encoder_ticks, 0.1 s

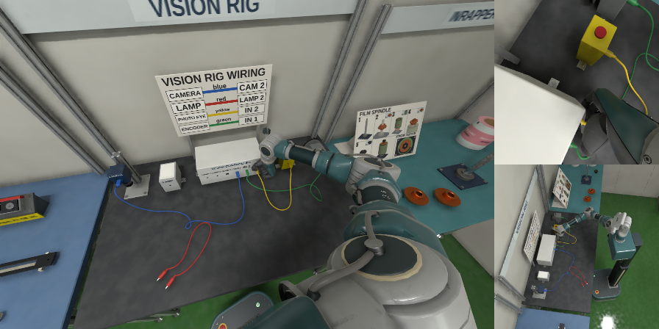R joints 40 55 -58 82 61 -68 138, 555 -316 42, 36 54 -76, -24 -73 -64, 0, tips 16 36 106, 19 56 108, 7 45 63, -10 44 56, -22 42 51. Torso joints 845. Base. Camera 118 -40 712, 57 -30 -77, -47 -88 0
2507,2675,1386,2978,2745,1276,3613,0,16,36,106,19,56,108,7,45,63,-10,44,56,-22,42,51,845,0,0,2048

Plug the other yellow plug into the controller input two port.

2504,2678,1388,2984,2744,1277,3615,0,21,52,98,22,42,98,7,45,63,-10,44,55,-22,42,51,845,0,0,2048
